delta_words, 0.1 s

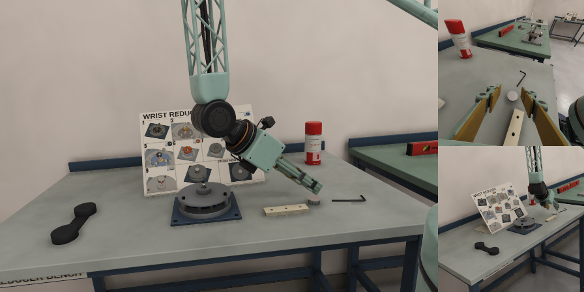R 226 296 702, 73 62 29, 34 3 -94, 60. Base. Camera 367, -2 25 97, 100 6 0

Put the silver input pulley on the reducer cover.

R left 2 down 1 near 8 tipnear 1 ccw 1 tipright 1 B500500500
